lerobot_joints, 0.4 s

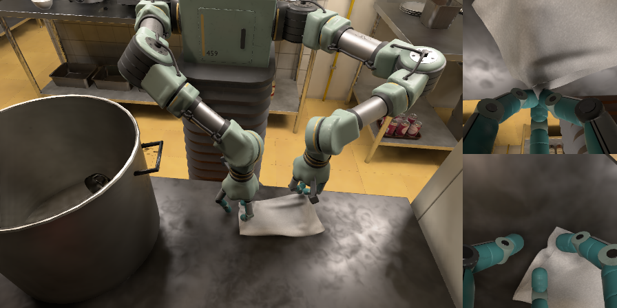R joints 97 -8 -127 77 -90 65 146, 484 80 16, 0 0 -100, -6 100 0, 39, tips 0 -28 147, 24 13 146, -23 13 146. L joints 92 47 -107 106 -114 96 -34, 438 253 70, -18 0 -98, 46 -88 -8, 0, tips 0 6 146, 6 -5 146, -4 -3 147. Torso joints 447. Camera 960 82 693, -72 -4 -70, -9 100 3
{"right_j1.pos": 96.6, "right_j2.pos": -7.8, "right_j3.pos": -127.0, "right_j4.pos": 76.7, "right_j5.pos": -89.9, "right_j6.pos": 64.9, "right_j7.pos": 145.7, "right_grip.pos": 27, "right_thumb_x.pos": 0.0, "right_thumb_y.pos": -27.6, "right_thumb_z.pos": 146.7, "right_index_x.pos": 24.0, "right_index_y.pos": 13.4, "right_index_z.pos": 146.5, "right_middle_x.pos": -23.4, "right_middle_y.pos": 13.2, "right_middle_z.pos": 146.4, "left_j1.pos": 91.8, "left_j2.pos": 47.1, "left_j3.pos": -107.0, "left_j4.pos": 105.8, "left_j5.pos": -113.6, "left_j6.pos": 95.7, "left_j7.pos": -34.1, "left_grip.pos": 0, "left_thumb_x.pos": 0.0, "left_thumb_y.pos": 5.5, "left_thumb_z.pos": 146.2, "left_index_x.pos": 5.6, "left_index_y.pos": -5.0, "left_index_z.pos": 146.2, "left_middle_x.pos": -3.6, "left_middle_y.pos": -2.9, "left_middle_z.pos": 147.2, "t1.pos": 446.6}

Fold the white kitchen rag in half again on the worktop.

{"right_j1.pos": 96.0, "right_j2.pos": -8.1, "right_j3.pos": -127.3, "right_j4.pos": 76.1, "right_j5.pos": -89.9, "right_j6.pos": 64.8, "right_j7.pos": 145.4, "right_grip.pos": 28, "right_thumb_x.pos": 0.0, "right_thumb_y.pos": -28.2, "right_thumb_z.pos": 146.8, "right_index_x.pos": 24.3, "right_index_y.pos": 14.6, "right_index_z.pos": 146.9, "right_middle_x.pos": -23.7, "right_middle_y.pos": 13.7, "right_middle_z.pos": 146.9, "left_j1.pos": 89.3, "left_j2.pos": 45.8, "left_j3.pos": -107.2, "left_j4.pos": 103.1, "left_j5.pos": -114.3, "left_j6.pos": 93.7, "left_j7.pos": -34.4, "left_grip.pos": 32, "left_thumb_x.pos": 0.0, "left_thumb_y.pos": -23.9, "left_thumb_z.pos": 124.8, "left_index_x.pos": -27.5, "left_index_y.pos": 15.7, "left_index_z.pos": 113.2, "left_middle_x.pos": 31.6, "left_middle_y.pos": 18.4, "left_middle_z.pos": 110.4, "t1.pos": 446.4}
